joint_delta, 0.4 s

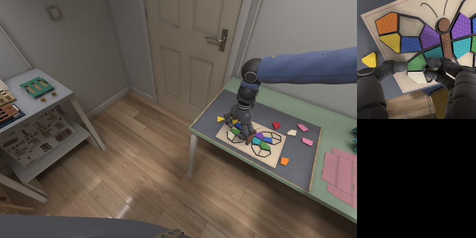R joints 98 17 -118 99 -67 3 -66, 734 -13 29, 1 -5 -100, -53 -84 4, 40, tips 0 -33 159, 15 31 160, -15 29 161. Torso joints 686. Camera 129 30 719, 60 29 -75, 43 -90 0

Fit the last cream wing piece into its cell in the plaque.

R515534493500503511434499t500500500i500499500m500502500
